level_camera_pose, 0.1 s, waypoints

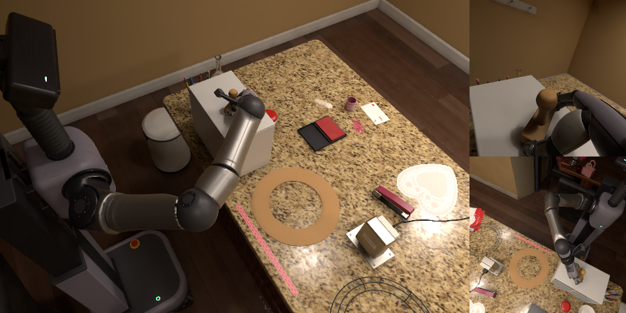R 2 800 748, -48 82 31, 54 0 84, 56, tips 13 5 104, 21 73 105, 5 74 105, -9 36 46. Camera 1026, 0 82 57, 100 0 0
R500700437452582531554500584056t500500500i500500500m500500500r500500500

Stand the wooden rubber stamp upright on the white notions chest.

R500700437452582530554501584042t501520498i499490500m500490499
